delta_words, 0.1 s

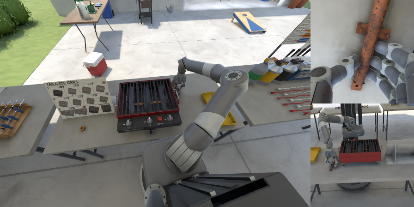R 215 749 698, 0 100 0, -99 0 -14, 15, tips 0 -15 174, 30 30 177, 0 24 177, -30 19 178. Base. Head -15 55. Camera 774, 0 82 57, 100 0 0

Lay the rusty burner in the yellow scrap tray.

R right 1 up 4 tipaway 0 close 14t500529483i500484496m500483494r500481492 B500500500 E499500
